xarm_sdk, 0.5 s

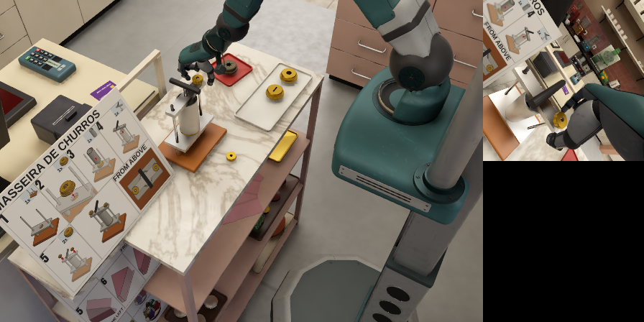R 588 5 212, 0 -15 -99, 98 20 -3, 31, tips 15 14 125, 15 77 125, 7 43 69. Base. Camera -27 812 1135, 32 -53 -78, -86 -51 0
arm.set_servo_cartesian([588.4, 5.3, 212.4, -178.3, 8.6, 101.9])
arm.set_gripper_position(276)
arm.move_thumb(15.4, 13.8, 124.5)
arm.move_index(15.2, 77.0, 125.1)
arm.move_middle(6.7, 43.1, 68.9)
base.move(0.0, 0.0, 0.0)

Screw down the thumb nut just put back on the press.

arm.set_servo_cartesian([589.2, 5.0, 212.8, -177.6, 11.8, 106.7])
arm.set_gripper_position(238)
arm.move_thumb(15.4, 18.2, 124.0)
arm.move_index(15.7, 71.5, 124.6)
arm.move_middle(6.6, 43.3, 74.1)
base.move(0.1, 0.0, 0.0)
